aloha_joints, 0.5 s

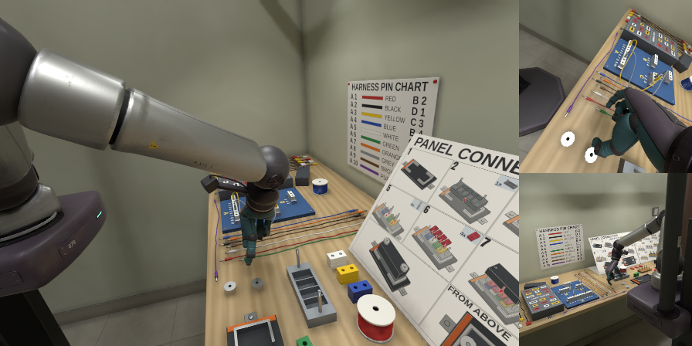R joints 46 65 54 88 -28 61 -74, 493 -33 46, -22 -21 -95, 1 98 -22, 44, tips 15 6 120, 15 87 121, 6 44 74, -10 40 66, -21 40 59. Torso joints 663. Base. Camera 482 -495 405, 13 93 -35, 98 -18 -12
[0.805, 1.131, 0.946, 1.544, -0.491, 1.065, -1.296, 0.46, 0.015, 0.006, 0.120, 0.015, 0.087, 0.121, 0.006, 0.044, 0.074, -0.010, 0.040, 0.066, -0.021, 0.040, 0.059, 0.663, 0.000, 0.000, 0.000]

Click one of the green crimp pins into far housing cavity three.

[0.808, 1.149, 0.944, 1.534, -0.491, 1.074, -1.317, 0.46, 0.015, 0.007, 0.120, 0.015, 0.088, 0.122, 0.006, 0.044, 0.074, -0.010, 0.040, 0.066, -0.021, 0.040, 0.059, 0.663, 0.000, 0.000, 0.000]
